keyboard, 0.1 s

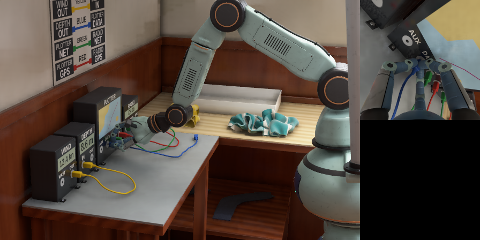R -204 606 1761, -84 47 26, 3 -44 90, 6, tips 0 -14 144, 5 2 141, -12 7 145. Base. Camera 1487, 1 29 96, 100 -2 0

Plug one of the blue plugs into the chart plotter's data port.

> a2 f1 w1 x6 thumb 0 2 -1 index -3 -1 -1 middle 2 -1 -2
